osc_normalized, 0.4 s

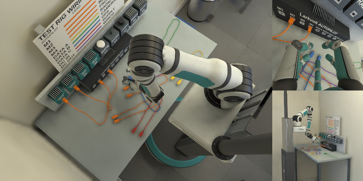R 463 86 968, 72 -20 -66, -44 -87 -23, 52, tips 0 -34 147, 32 -10 147, 20 28 147, -20 28 147, -32 -10 147. Base. Camera 192 420 2126, 16 -24 -96, -79 -61 2

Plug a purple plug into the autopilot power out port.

[-0.065, -0.276, -0.225, 0.009, 0.001, -0.085, 0.34, 0.000, 0.000, 0.000, 0.000, 0.000, 0.000, 0.000, 0.000, 0.000, 0.000, 0.000, 0.000, 0.000, 0.000, 0.000, 0.000, 0.000, 0.000]
